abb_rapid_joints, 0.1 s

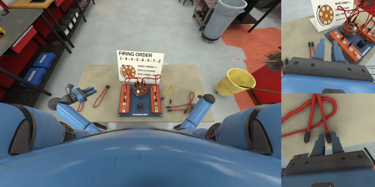R joints 43 1 98 -5 -106 139, 316 -460 22, -15 1 -99, -5 -100 0, 23. L joints 53 -1 115 68 -105 110, 431 349 224, 66 -61 -44, -68 -73 0, 23. Torso joints 806. Base. Head 0 63. Camera 94 0 832, 45 0 -89, 0 -100 0
T_ROB_R: MoveAbsJ [42.6,1.4,97.8,-5.4,-105.8,139.3], vmax, fine, tool0;
T_ROB_R: g_MoveTo 23.0;
T_ROB_L: MoveAbsJ [52.8,-0.6,114.6,67.6,-105.2,109.5], vmax, fine, tool0;
T_ROB_L: g_MoveTo 22.8;
Set_torso [806.0];
Set_base [0.0,0.0,0.0];
Set_head [0.0,63.0];

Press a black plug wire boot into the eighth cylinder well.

T_ROB_R: MoveAbsJ [42.7,1.2,96.7,-5.4,-104.4,139.2], vmax, fine, tool0;
